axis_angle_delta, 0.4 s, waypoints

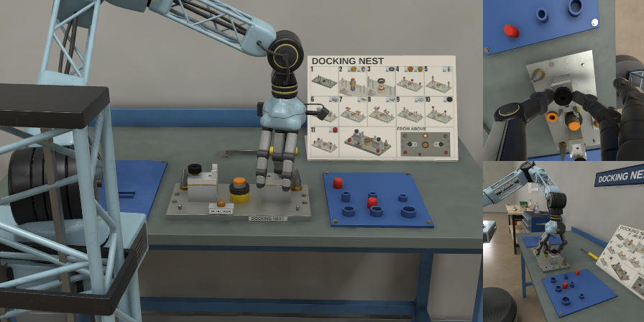R 549 -352 100, 0 -1 -100, -98 18 -1, 28, tips 0 -27 176, 30 94 176, 0 24 178, -30 95 177. Base. Camera -911 -463 750, 91 13 -40, 14 -99 -1

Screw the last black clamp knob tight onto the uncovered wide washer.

position: -0.1 0.1 0.1; rotation: 0.02 0.01 -1.00 12.2; gripper: 3.0; thumb: 0.0 -0.1 0.0; index: 0.0 0.0 0.0; middle: 0.0 0.1 0.0; ring: 0.0 0.0 0.0
base: 0.0 0.0 0.0
